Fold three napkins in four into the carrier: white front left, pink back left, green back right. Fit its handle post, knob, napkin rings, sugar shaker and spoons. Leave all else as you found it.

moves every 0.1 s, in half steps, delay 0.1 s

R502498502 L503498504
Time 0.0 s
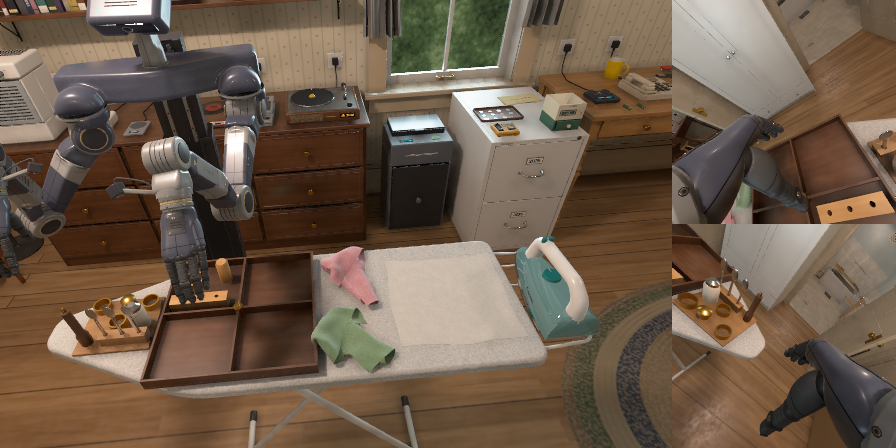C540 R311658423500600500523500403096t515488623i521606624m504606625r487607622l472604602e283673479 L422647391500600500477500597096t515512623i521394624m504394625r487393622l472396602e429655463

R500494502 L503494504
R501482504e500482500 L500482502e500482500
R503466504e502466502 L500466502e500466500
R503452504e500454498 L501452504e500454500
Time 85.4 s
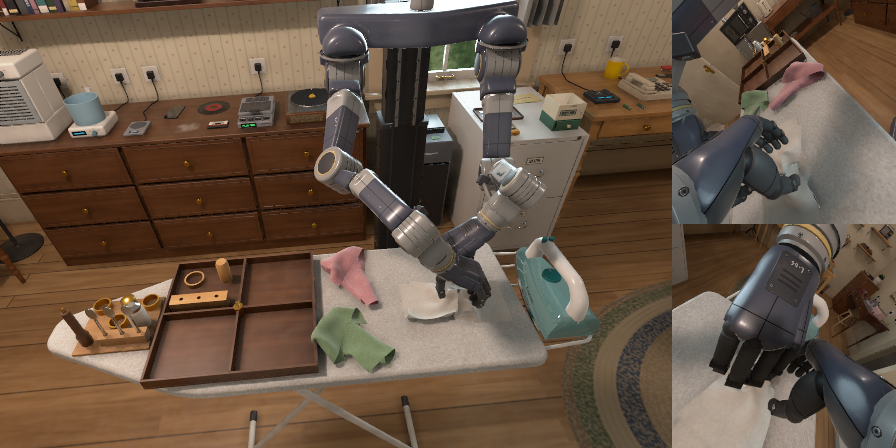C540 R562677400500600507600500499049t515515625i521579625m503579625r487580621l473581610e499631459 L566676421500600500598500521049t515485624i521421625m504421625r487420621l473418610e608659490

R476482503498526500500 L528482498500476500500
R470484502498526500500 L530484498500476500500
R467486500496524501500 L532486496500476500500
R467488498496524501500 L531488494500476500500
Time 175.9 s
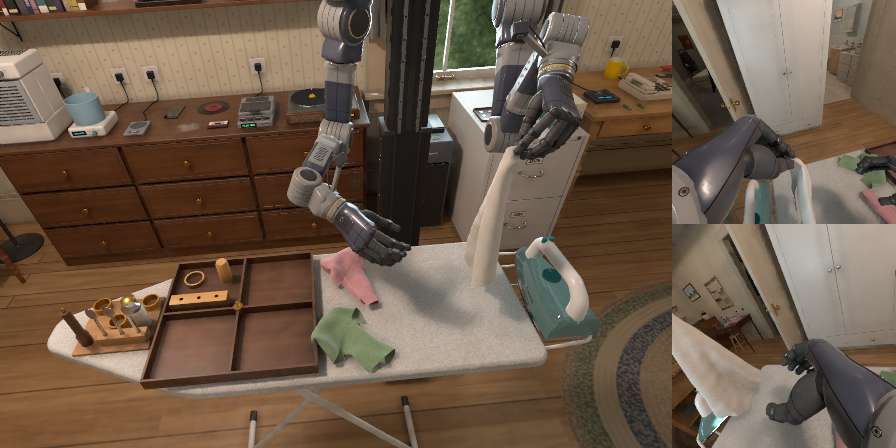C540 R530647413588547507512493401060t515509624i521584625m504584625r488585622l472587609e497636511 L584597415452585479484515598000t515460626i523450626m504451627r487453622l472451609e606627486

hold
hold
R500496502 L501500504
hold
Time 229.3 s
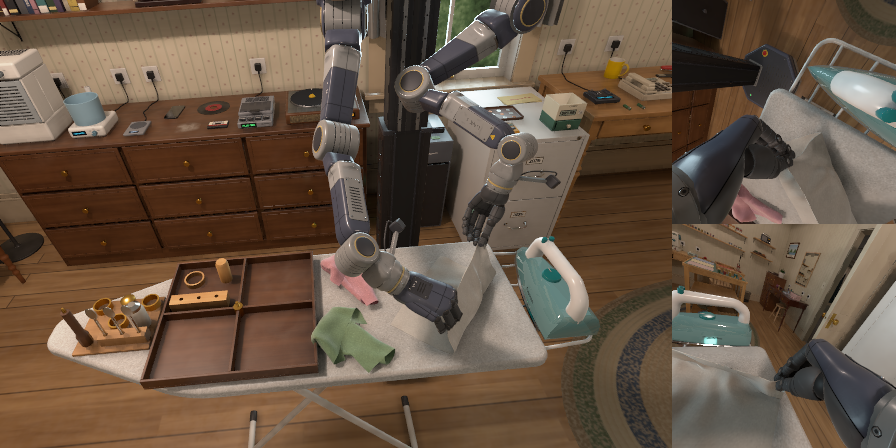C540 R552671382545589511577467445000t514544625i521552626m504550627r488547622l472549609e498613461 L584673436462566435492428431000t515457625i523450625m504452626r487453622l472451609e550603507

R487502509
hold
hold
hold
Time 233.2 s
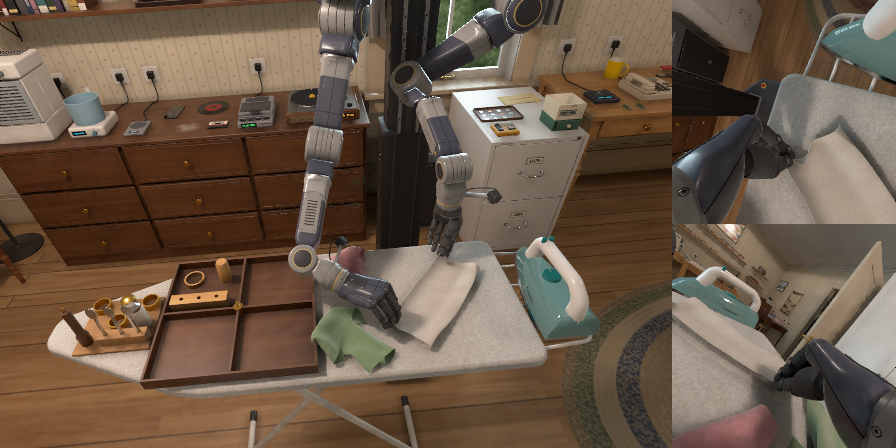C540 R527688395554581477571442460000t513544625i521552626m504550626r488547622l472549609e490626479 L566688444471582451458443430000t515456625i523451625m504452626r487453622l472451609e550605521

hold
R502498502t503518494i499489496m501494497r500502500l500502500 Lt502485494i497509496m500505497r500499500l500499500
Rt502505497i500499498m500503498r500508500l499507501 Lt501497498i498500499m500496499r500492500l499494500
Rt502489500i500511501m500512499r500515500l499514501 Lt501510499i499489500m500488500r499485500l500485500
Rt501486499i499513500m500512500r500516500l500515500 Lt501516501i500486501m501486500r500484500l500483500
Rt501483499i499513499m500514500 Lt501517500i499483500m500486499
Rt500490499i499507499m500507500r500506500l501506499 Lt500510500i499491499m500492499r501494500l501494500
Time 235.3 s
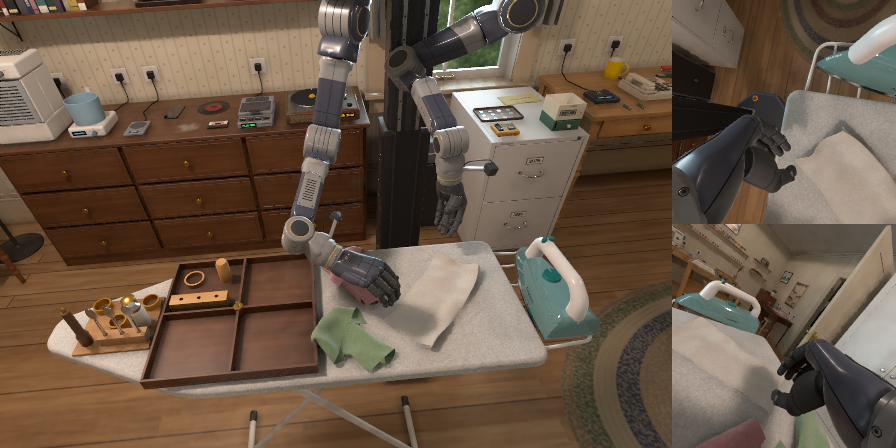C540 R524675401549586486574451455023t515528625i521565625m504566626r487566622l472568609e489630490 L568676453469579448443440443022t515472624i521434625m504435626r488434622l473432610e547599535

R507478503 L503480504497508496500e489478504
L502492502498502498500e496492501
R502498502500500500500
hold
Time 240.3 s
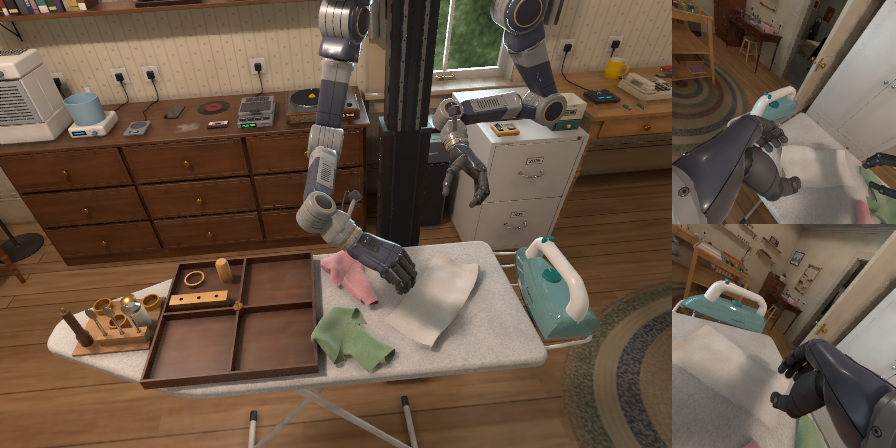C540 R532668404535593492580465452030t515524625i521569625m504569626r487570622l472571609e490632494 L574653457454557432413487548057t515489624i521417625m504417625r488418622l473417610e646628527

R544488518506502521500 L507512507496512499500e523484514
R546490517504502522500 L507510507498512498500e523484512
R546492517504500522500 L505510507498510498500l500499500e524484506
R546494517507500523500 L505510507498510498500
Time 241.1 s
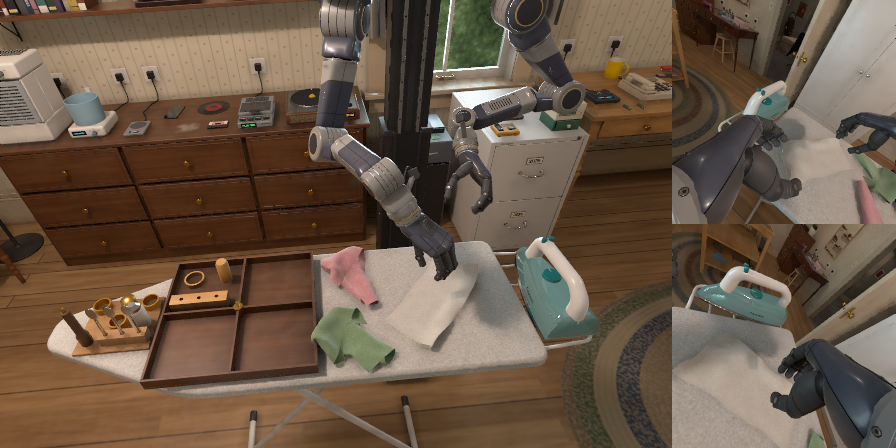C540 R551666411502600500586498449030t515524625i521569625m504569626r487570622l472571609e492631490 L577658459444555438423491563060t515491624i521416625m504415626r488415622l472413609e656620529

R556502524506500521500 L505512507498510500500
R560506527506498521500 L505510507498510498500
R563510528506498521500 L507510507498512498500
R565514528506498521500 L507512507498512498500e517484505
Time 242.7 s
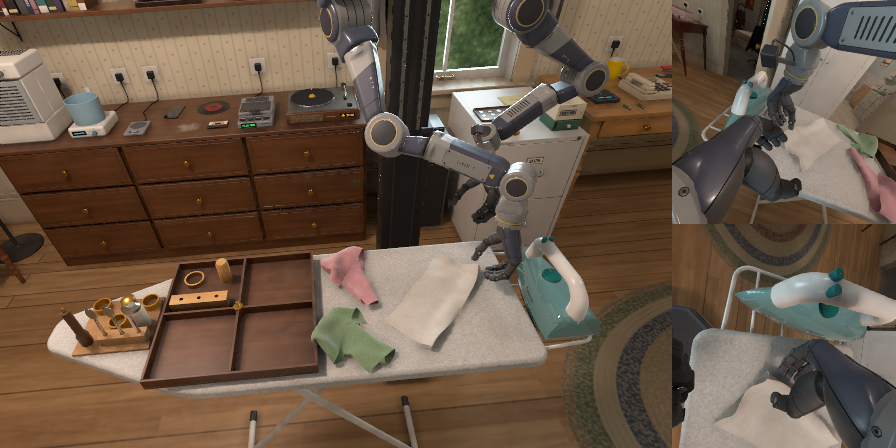C540 R585683427443581514570558458030t515524625i521569625m504569626r487570622l472571609e528613465 L581668464429553455446500584060t515491624i521416625m504415626r488415622l472413609e668608530

hold
hold
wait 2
R496500501 L496498501
R494500501
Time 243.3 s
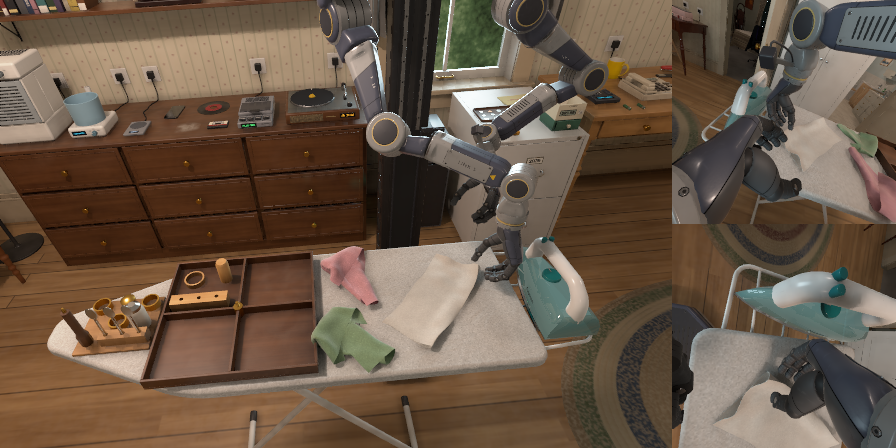C540 R586683427442580514570558458030t515524625i521569625m504569626r487570622l472571609e529613465 L582668464429553455446500584060t515491624i521416625m504415626r488415622l472413609e668608531

hold
hold
hold
R496508503
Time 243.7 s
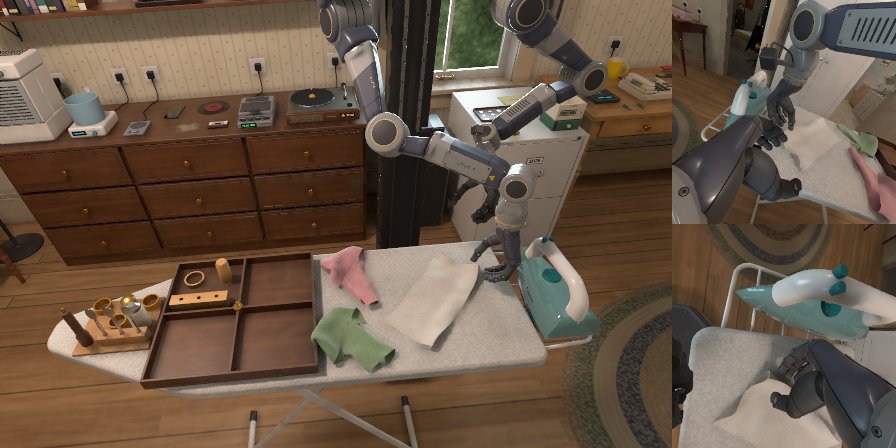C540 R585683427442580514570558458030t515524625i521569625m504569626r487570622l472571609e528613465 L581668464429553455446500584060t515491624i521416625m504415626r488415622l472413609e668608531

R495518503
R493522504
R495520503
R496512503
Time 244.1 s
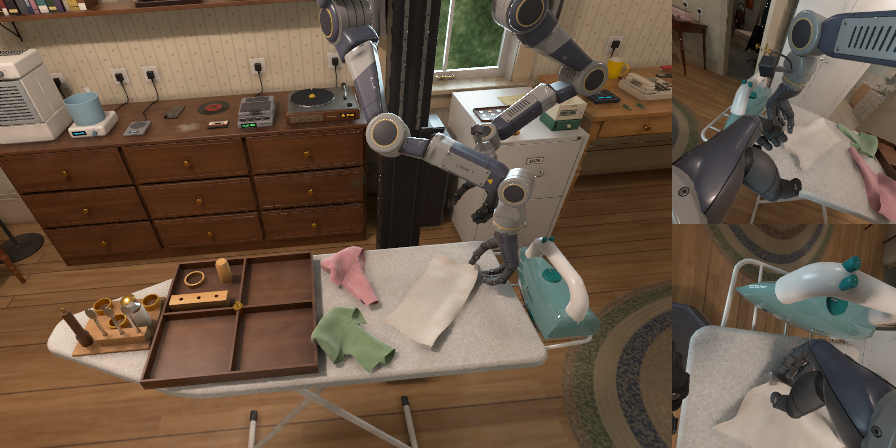C540 R584687427442580514570558458030t515524625i521569625m504569626r487570622l472571609e528613465 L581668464429553455446500584060t515491624i521416625m504415626r488415622l472413609e668608531

hold
hold
R495500505t500505500i500496500m500495500r500495500l500496500
R491502506500500498500t500506500i500495500l500495500
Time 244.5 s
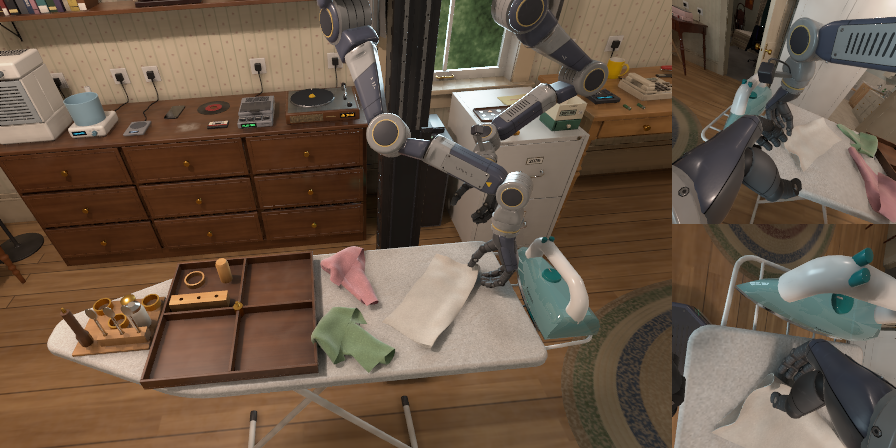C540 R584688427442580514570558458030t515525625i521569625m504569626r487570622l472571609e529614466 L581668464429553455446500584060t515491624i521416625m504415626r488415622l472413609e668608531

R491502506t500506500i500495500m500494500r500495500l500495500
R491502506t500501500i500499500m500499500r500496500l500495500
Rt501505498i500497499m500498499r500497500
Rt500502500i500497500m500498500
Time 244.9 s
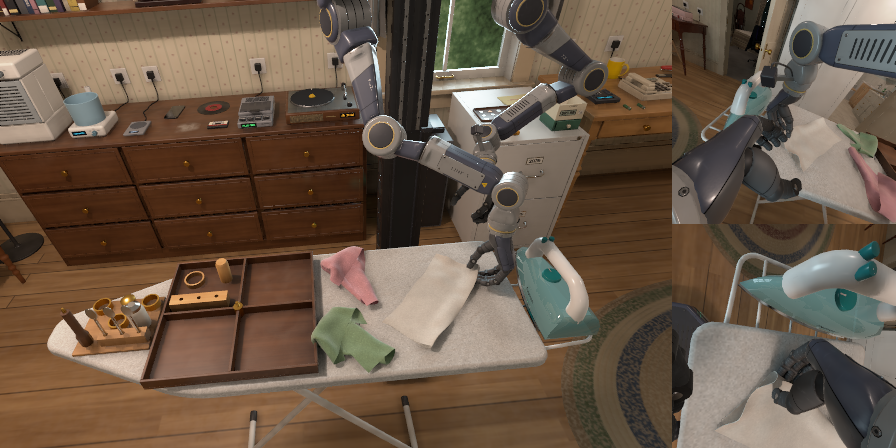C540 R583689428443581514571557458019t515530625i521564625m504564626r487564622l472565609e527615466 L581668464429553455446500584060t515491624i521416625m504415626r488415622l472413609e668608531

Rt500506498i500497499m500497499r500495500l500496500
Rt501510497i500495498m500497499
Rt500501500i500497500m500496500r500496500l500496500
Rt500499502m500496501r500494500l500494500
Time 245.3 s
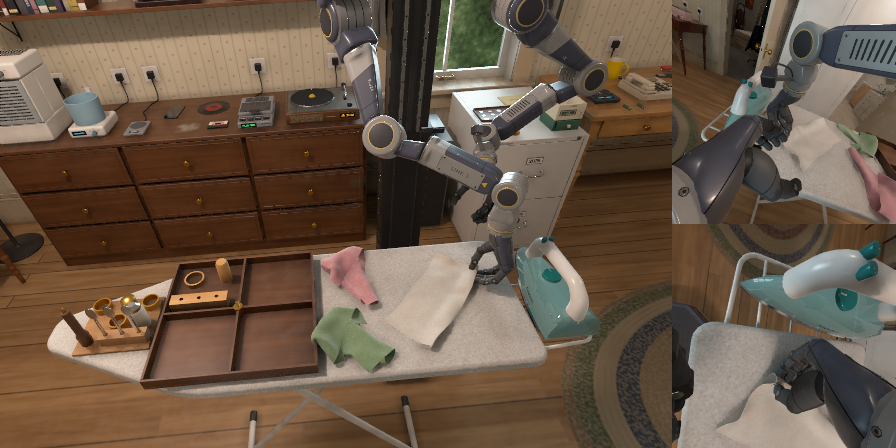C540 R583689428443581514571557458007t516538622i521559624m504561624r487559622l472561609e526615466 L581668464429553455446500584060t515491624i521416625m504415626r488415622l472413609e668608531

hold
Rt500501501i500497500m500495500r500494500l501494500
Rt500505500i500496500m500494500r500494500l501494500
Rt500505500i500496500m500494500r500494500l500494500
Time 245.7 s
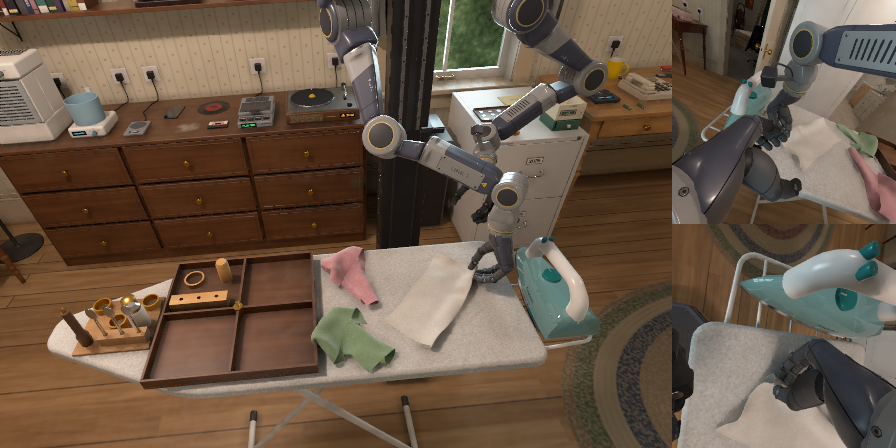C540 R583689428443581514571557458006t515536624i521558625m504556626r487553622l472554609e526615466 L581668464429553455446500584060t515491624i521416625m504415626r488415622l472413609e668608531

Rt500505500i500496500m500494500
Rt500505500i500496500m500494499
Rt500506499i500495500
Rt500507499i500495499m500496499
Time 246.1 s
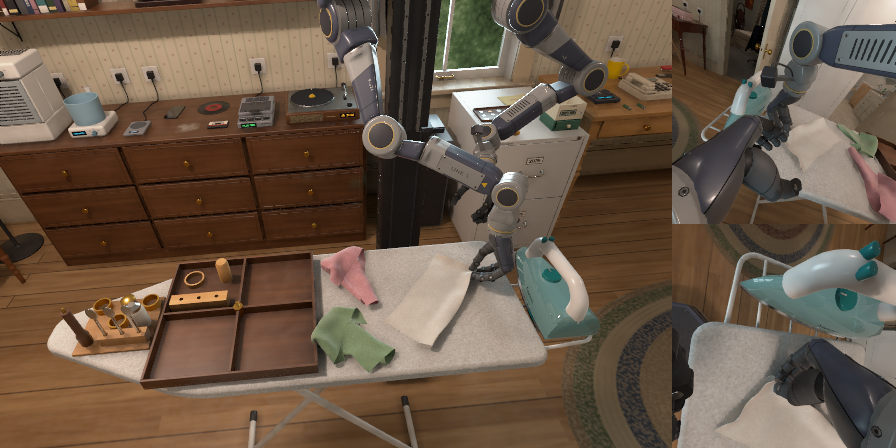C540 R583689428443581514571557458000t515539625i521554626m504550626r487548622l472549609e526615466 L581668464429553455446500584060t515491624i521416625m504415626r488415622l472413609e668608531

Rt500503499i500494499
Rt500507498i500496499
Rt501512496i500494498m501496498
Rt500506498i500501500m500502499r500505500l499505501
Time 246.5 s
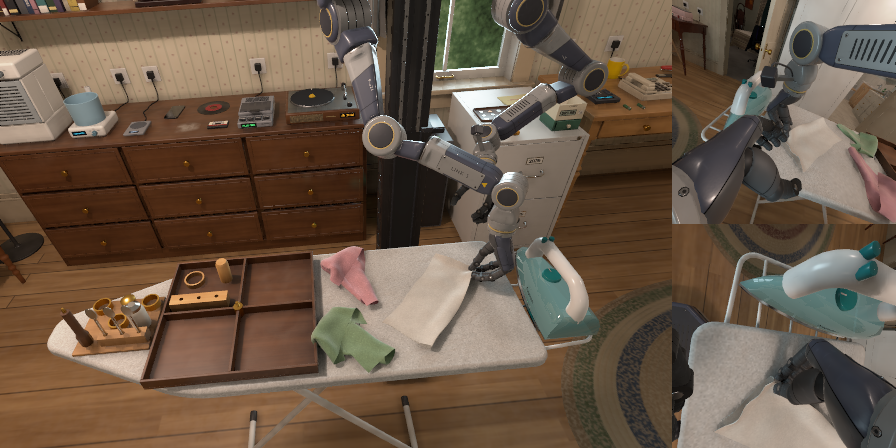C540 R583689428443581514571557458000t515538626i521552626m504549626r487548622l472549609e526615466 L581668464429553455446500584060t515491624i521416625m504415626r488415622l472413609e668608531

Rt500494499i500512500m500515501r499518502l498513501
Rt500485499i500517500m500519501r500521501l500523500
Rt500482499i500519499m500519499r500521500l501520499
Rm500512498r501510498l502512499
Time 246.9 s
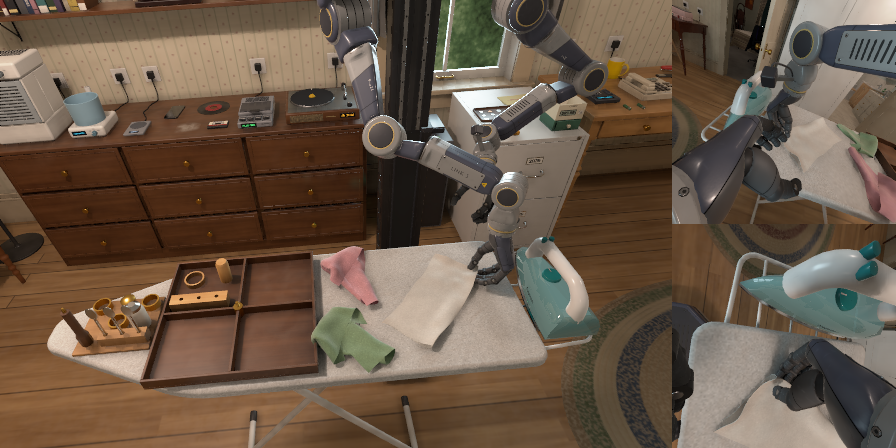C540 R583689428443581514571557458018t515530625i521563626m504564627r487565623l471566610e526615466 L581668464429553455446500584060t515491624i521416625m504415626r488415622l472413609e668608531

Rt500494500r500505499l501505499
Ri500508500
Rr500501500
Ri500508501m501502501
Ri500508502
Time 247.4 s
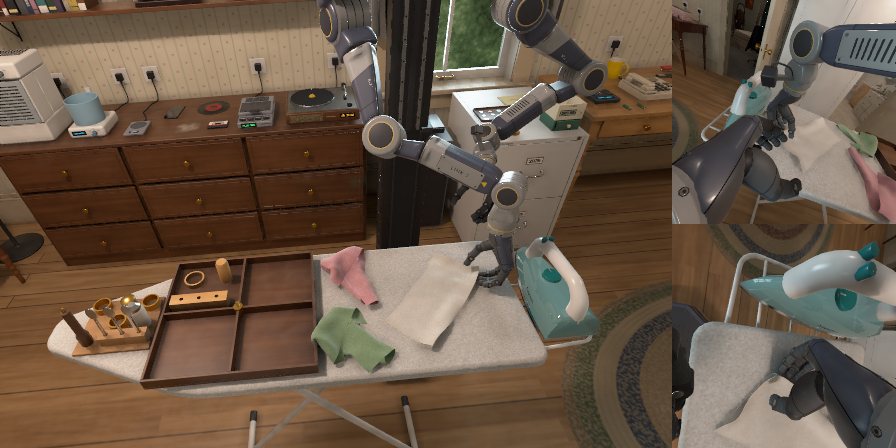C540 R583689428443581514571557458034t515521625i521569624m504572625r487573622l472574609e526615466 L581668464429553455446500584060t515491624i521416625m504415626r488415622l472413609e668608531

Ri500508502
Ri500509502
Ri500510501m500502500
hold
Ri500511501
R496500503497500496500
R496496503494500491500i500512502m499501501
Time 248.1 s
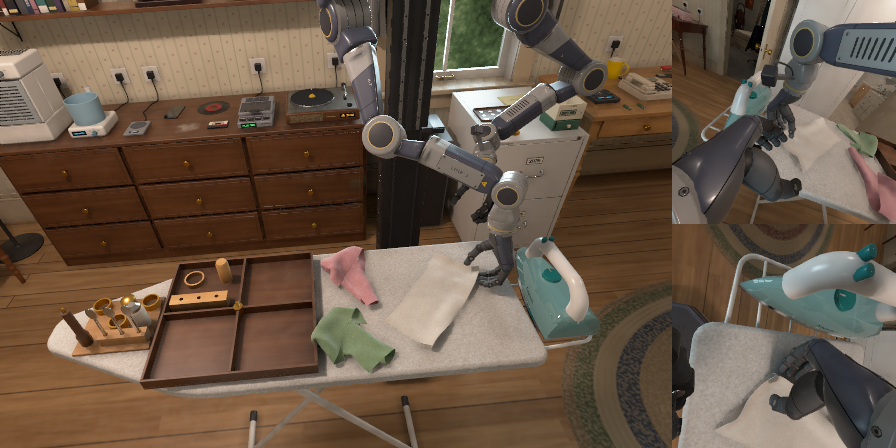C540 R583689428443581514571557458036t515521625i521570625m505573625r487573622l472574609e526615466 L581668464429553455446500584060t515491624i521416625m504415626r488415622l472413609e668608531

R496494503489500484500m499499500
R496494503486500478500
R495494505485500476500
R495494505485500476500i501503500
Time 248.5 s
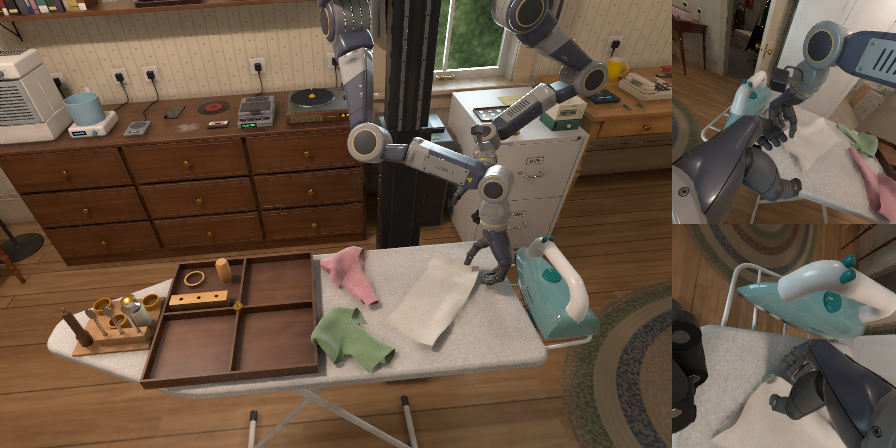C540 R583687428455589507578543454040t515521625i521580627m504573625r487573622l472574609e518620470 L581668464429553455446500584060t515491624i521416625m504415626r488415622l472413609e668608531

R495496505487500476500i500495499
R493500505487500476500i500492499e457526539
R491504506485500476500i500493499
R489506506486500478500i500496500
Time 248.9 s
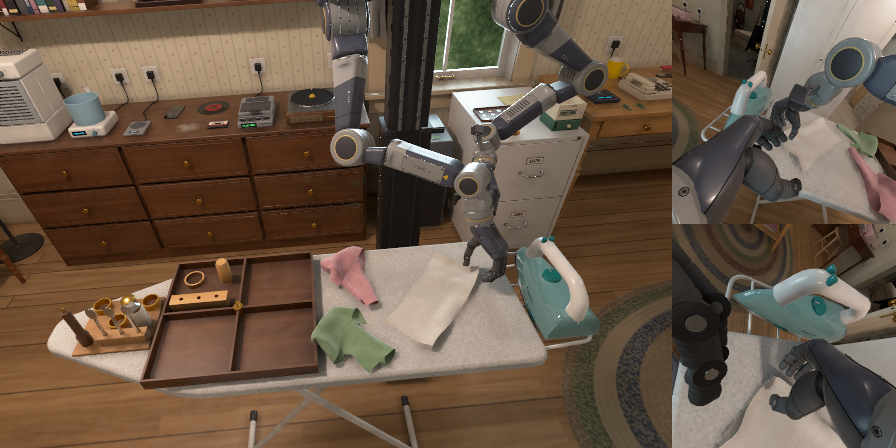C540 R583687428472596497584523451038t515521625i521575626m504573625r487573622l472574609e508627478 L581668464429553455446500584060t515491624i521416625m504415626r488415622l472413609e668608531

R493512505489500484500i500498500
R497518505494500489500
R496514503 L498500500
hold
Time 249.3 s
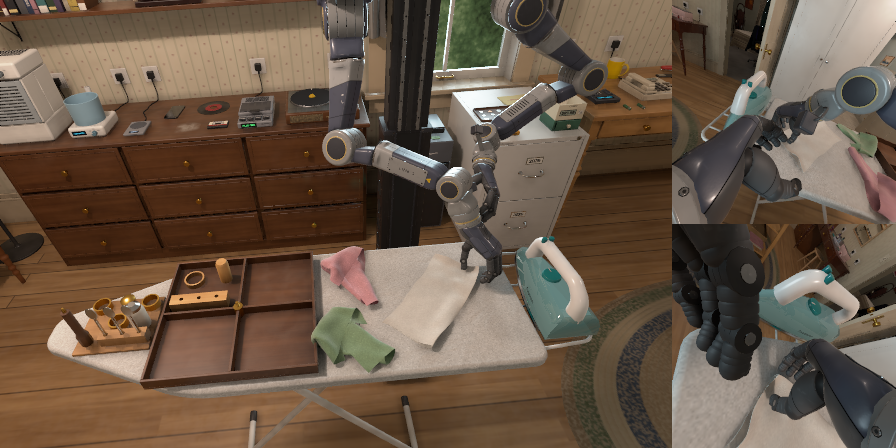C540 R582690429483598490586510450037t515521625i521572626m504573625r487573622l472574609e503631487 L581668464429553455446500584060t515491624i521416625m504415626r488415622l472413609e668608531

hold
hold
R496504503t500504500i500496500m500497500r500496500l500496500
R496506503t500506500i500494500m500495500r500495500l500494500
Rt500506500r500495500
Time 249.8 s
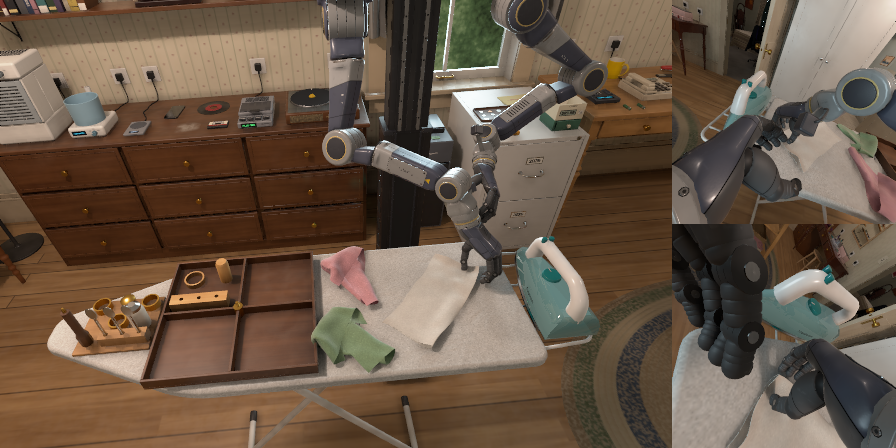C540 R582690429483598490586509450034t515523625i521571626m504571625r487571622l472573609e503631488 L581668464429553455446500584060t515491624i521416625m504415626r488415622l472413609e668609531

Rt500506500i500494500m500495500r500495500l500495500
Rt500505500i500494500m500495500r500495500l500495500
Rt500505500i500494500m500495500r500494500l500495500
Rt500505500i500493500m500495500r500494500l500495500
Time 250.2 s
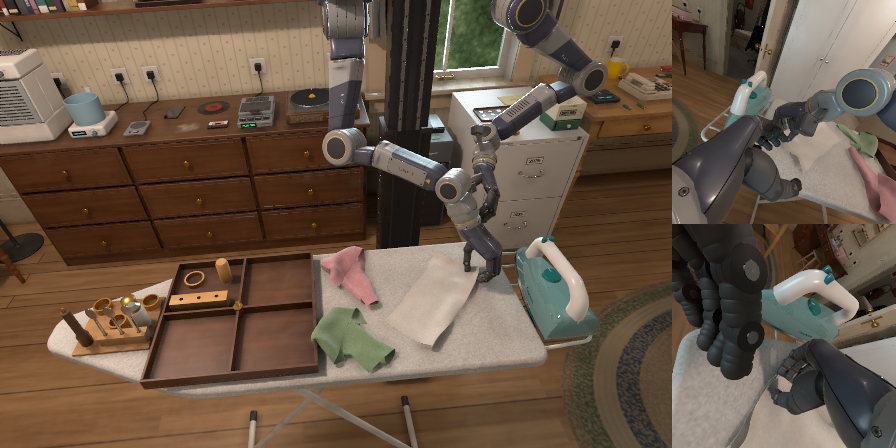C540 R583691429483598490586509450020t515530625i521565626m504565625r487565622l472566609e503631488 L581668464429553455446500584060t515491624i521416625m504415626r488415622l472413609e668609531

Rt500505500i500493500m500495500r500494500l500495500
Rt500506500i500493500m500495500r500494500l500495500
Rt500506499i500492499m500495500r500494500l501495500
Rt500506499i500492499m500495500r500494500l501495500
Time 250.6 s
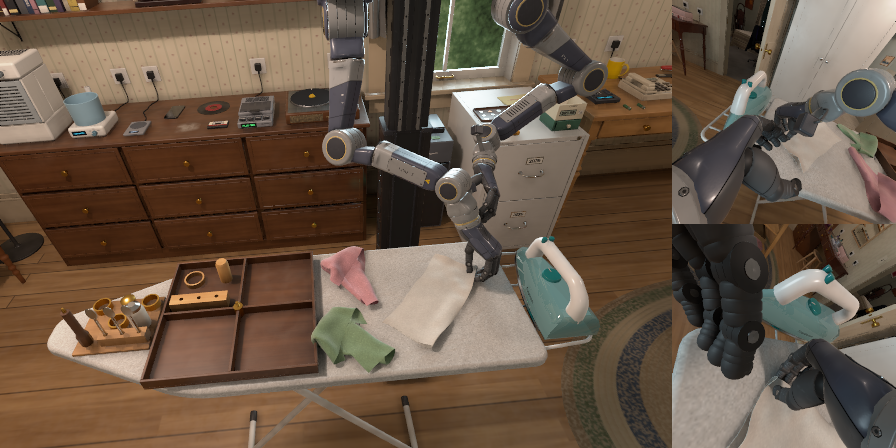C540 R582691429483598490586509450008t515536625i521558626m504559625r487557622l472560609e503631488 L581668464429553455446500584060t515491624i521416625m504415626r488415622l472413609e668609531

Rt500505500i500493499m500495500r500494500l500495500
Ri500495499m500495500r500494500l500495500
Rt500505500i500494499m500494500r500494500l500495500
Rt500508499m501494499l500495500
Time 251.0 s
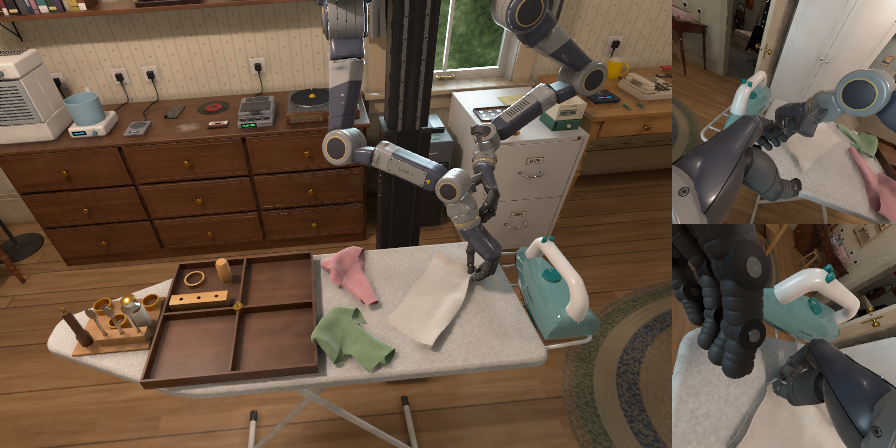C540 R582691429483598490586510450000t515539625i521553626m503554626r487550622l472554609e503631488 L581668464429553455446500584060t515491624i521416625m504415626r488415622l472413609e668609531

Rt500503499m501493499l500496500
Rt501510497m501497498
Rt501517494i499491497m500495497
Rt502523491i499488495m500495496
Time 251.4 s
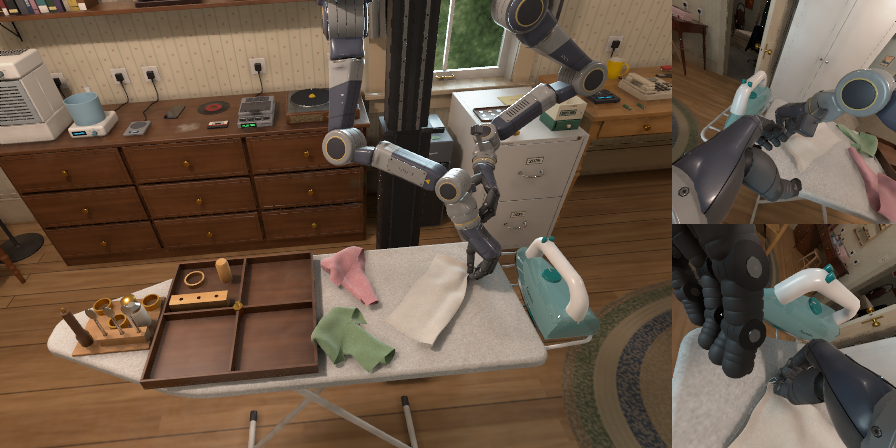C540 R582691429483598490586510450000t515538626i521551626m504551626r487547622l472549609e503631488 L581668464429553455446500584060t515491624i521416625m504415626r488415622l472413609e668609531

Rm500494497
R498502502
R498494502502500500500 L499502504
R498484500505502497500 L501504506
R496472499507502495500 L503508505
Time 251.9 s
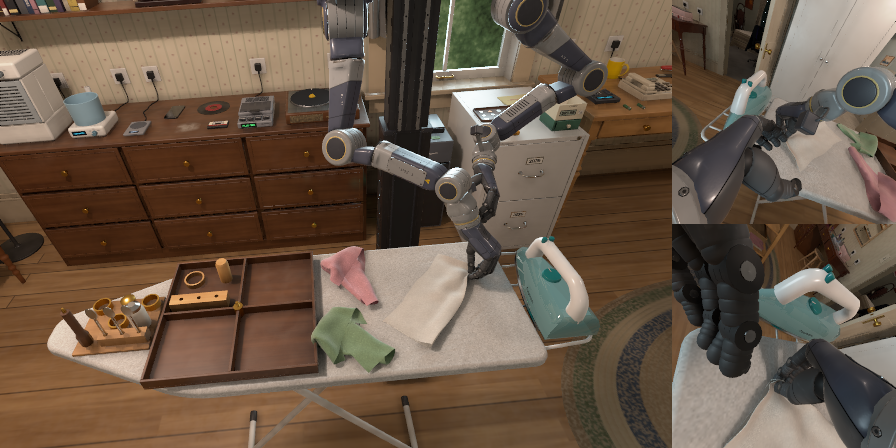C540 R582690429483598491586510450000t515540625i522552626m503551626r487547622l472549609e503631487 L581669464429553455446500584060t515491624i521416625m504415626r488415622l472413609e668609531

R492462500511502494500 L503510505
R489458498513502493500 L501512506
R489460496513500491500 L499512506
R487460496512500489500 L499510504
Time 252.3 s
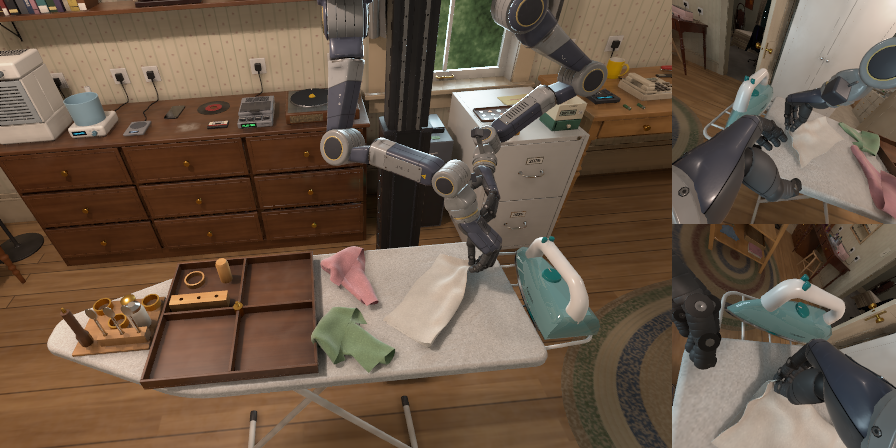C540 R581682428488599500585510449000t515540625i522552626m503551626r487547622l472549609e502631486 L582671465429553455446500584060t515491624i521416625m504415626r488415622l472413609e668609531

R484460499512502487500 L500508502
R480462500511502486500 L500506502
R480462500511500486500 L498506502
R479462498512500487500 L496506501
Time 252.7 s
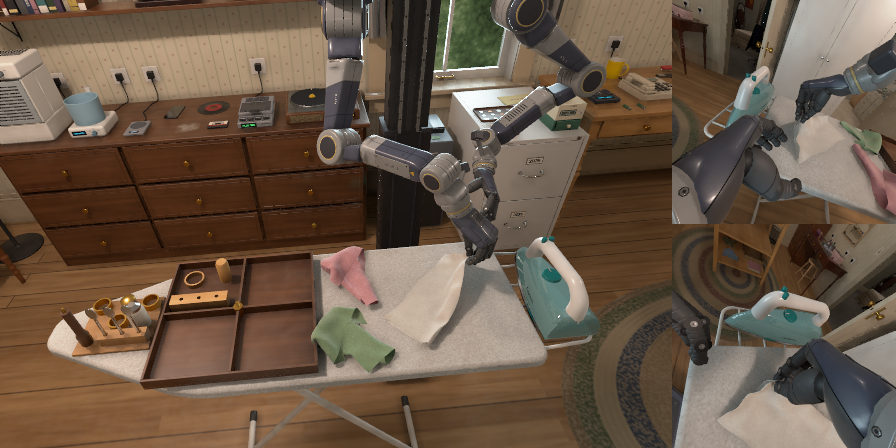C540 R578674428498600509586506449000t515540625i522552626m503551626r487547622l472549609e499631487 L582673465429553455446500584060t515491624i521416625m504415626r488415622l472413609e667609531

R477464498514502487500 L496504499
R475466499516502487500 L496504499
R475466499516500487500 L493504497
R475466499516500487500 L493502495
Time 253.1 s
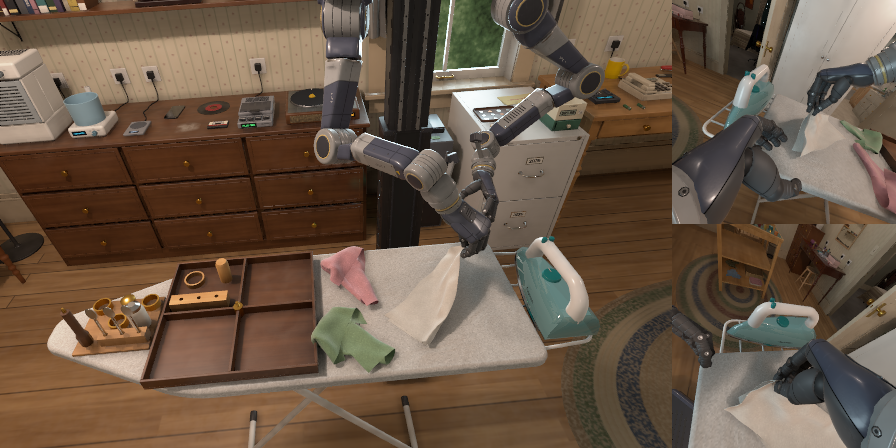C540 R573666428508598519586503449000t515540625i522552626m503551626r487547622l472549609e497631487 L582674465429553455446500584060t515491624i521416625m504415626r488415622l472413609e667610531

R473466499516500489500 L493502493
R472466502516500489500e486492489 L490502492
R471470500516500489500e484494489 L488502492
R478476500514500489500 L491502494
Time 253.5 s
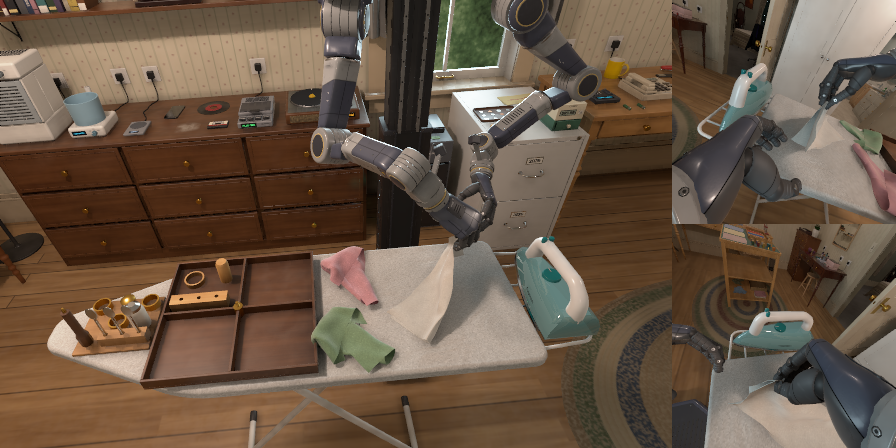C540 R568658428517594531586501449000t515540625i522551626m503551626r487547622l472549609e495630486 L580675462429553455446500584060t515491624i521416625m504415626r488415622l472413609e665612531

R484482501511500492500 L493500495
R490488500
L498498500498500500500
Le502498491
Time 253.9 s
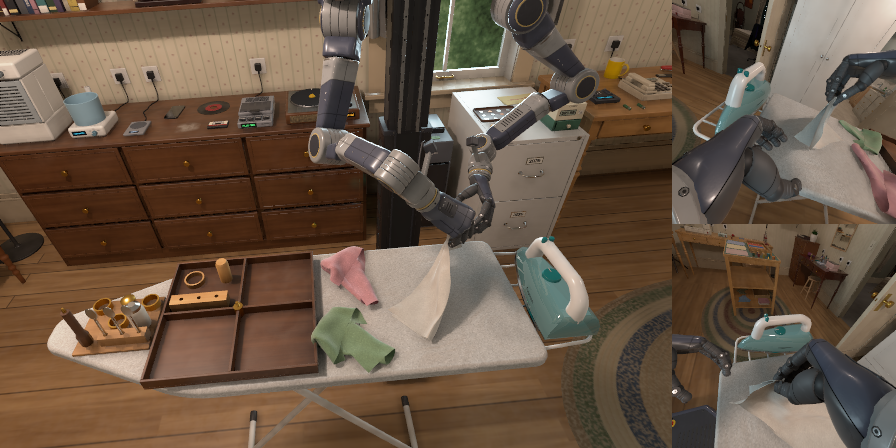C540 R565655427521591536586500449000t515540625i522551626m503551626r487547622l472549609e493629484 L579675461429553455446500584060t515491624i521416625m504415626r488415622l472413609e664613530

L500500502
hold
hold
hold
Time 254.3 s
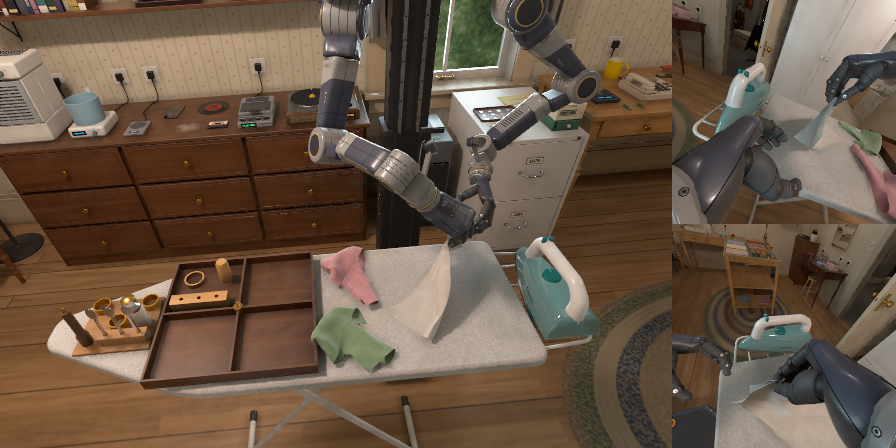C540 R565655427521591536586500449000t515540625i522551626m503551626r487547622l472549609e493629484 L579675461429553454446500584060t515491624i521416625m504415626r488415622l472413609e664613529

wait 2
L499494494503498504500t500507500i500493500m500493500r500493500l500494499
L501490485506494509500t500509500i500491500m500491500r500491500l500492498
L504490477509490515500
L502490471509488516500
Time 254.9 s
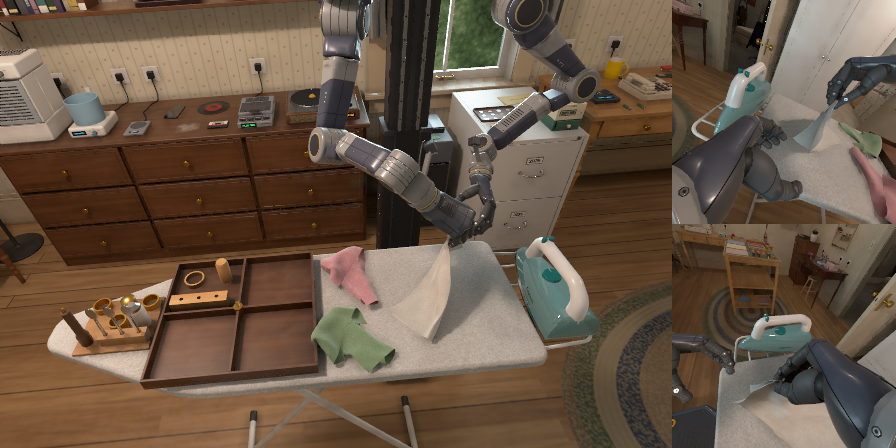C540 R565655428521591536586500449000t515540625i522551626m503551626r487547622l472549609e493629484 L579674459428552454445497583070t515495624i521410626m504410626r488409622l472407608e664613530

L500490469510488518500
L498494472512486518500e490510500
L497496474512486518500
L493498477510488518500
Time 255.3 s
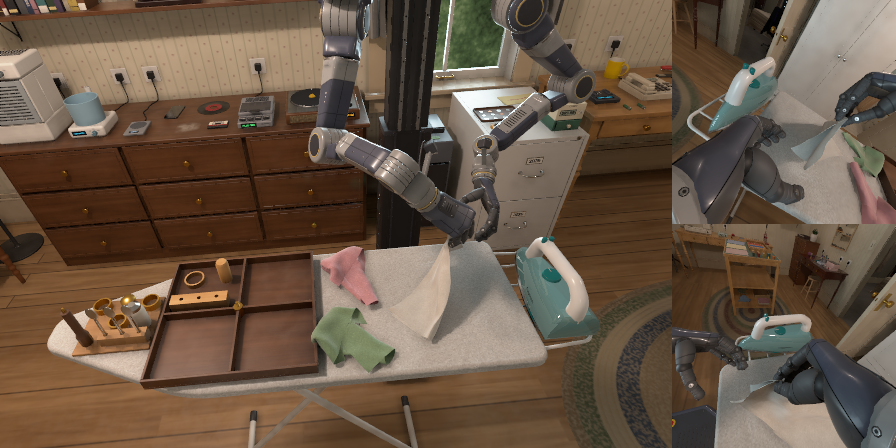C540 R565655428521591536586500449000t515540625i522551626m503551626r487547622l472549609e493629484 L579672452426545451438482577078t515499624i521407625m504407626r488406622l473407608e662615531

L488504480507492513500
L482506481503496505500
L474512481502498500500
L467518480
